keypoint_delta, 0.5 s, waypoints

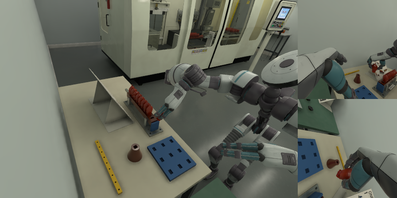R 116 515 613, -43 87 25, -51 0 -86, 39, tips 21 28 153, 34 87 155, 9 87 154. L 367 447 352, -49 65 58, 87 39 30, 119, tips 21 14 152, 30 -130 154, 6 -130 154. Base. Camera 769, 5 58 81, 100 -9 0

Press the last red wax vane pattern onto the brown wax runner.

R453553567532498511522498558t501511498i499494499m500495499 L500500501 B500500500
